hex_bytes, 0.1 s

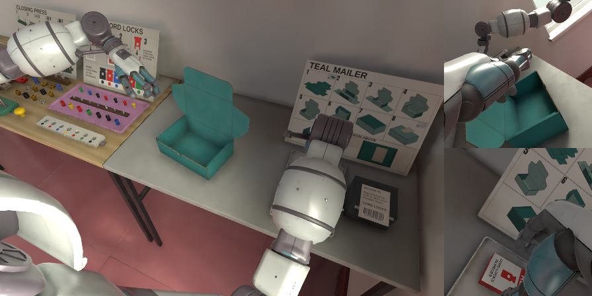R 275 677 562, 1 100 0, 40 0 92, 68, tips 21 14 153, 30 102 155, 6 103 154. L -290 551 740, 22 96 -16, -78 27 56, 0, tips 84 -118 98, 33 -101 130, 6 -105 137. Base. Camera 1548, -2 74 67, 100 3 0

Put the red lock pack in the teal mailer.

8097FC88A80A8047EE6D4800800800800800800800800800800800800800800800FFF800800800800800800800800800800800800
